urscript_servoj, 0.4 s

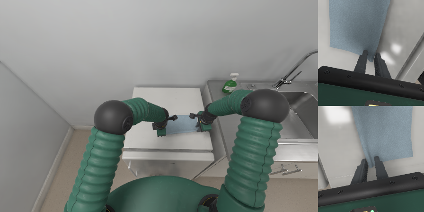R joints 21 42 10 112 -13 19 -94, 491 -289 28, 14 0 -99, 99 4 14, 21. L joints -22 47 12 100 -28 29 -34, 481 -42 28, 14 0 -99, -99 -4 -14, 20. Torso joints 691. Camera 108 -8 819, 59 -4 -81, -7 -100 0
servoj([0.3704, 0.7321, 0.1700, 1.9519, -0.2320, 0.3369, -1.6436]) # right
rq_move(207) # right
servoj([-0.3900, 0.8267, 0.2153, 1.7463, -0.4838, 0.5048, -0.5885]) # left
rq_move(208) # left
set_torso([0.691])

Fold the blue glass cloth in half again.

servoj([0.3855, 0.7017, 0.1594, 2.0541, -0.2430, 0.2644, -1.6418]) # right
rq_move(208) # right
servoj([-0.4435, 0.7913, 0.1832, 1.8460, -0.4978, 0.4383, -0.5231]) # left
